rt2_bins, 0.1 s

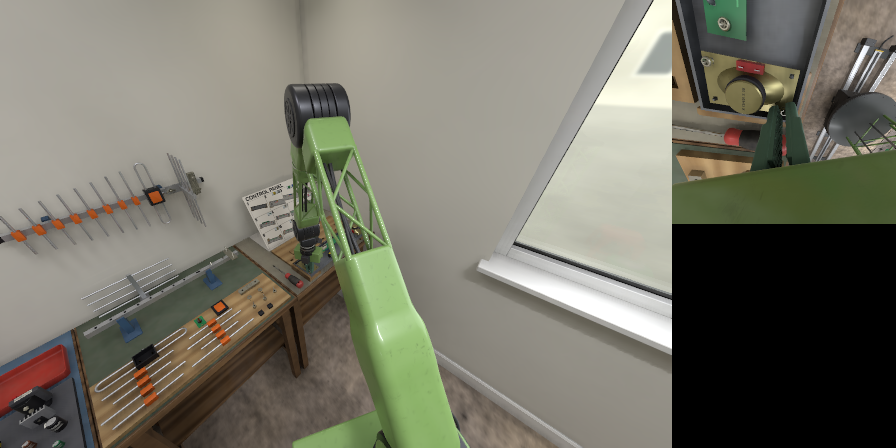R 741 81 13, 0 0 -100, -52 -85 0, 7. Base. Camera 25 170 760, 79 -23 -56, -28 -96 0

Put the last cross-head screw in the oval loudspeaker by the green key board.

0 128 128 128 128 128 128 203 128 128 128
